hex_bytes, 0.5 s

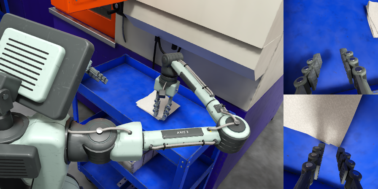R 143 679 791, -4 100 -6, 86 0 -51, 26. L -125 650 964, 57 76 31, 71 -26 -65, 40. Camera 1450, 6 60 80, 100 -10 0

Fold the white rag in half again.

8128418E0800800800C60800800800800800800A7B
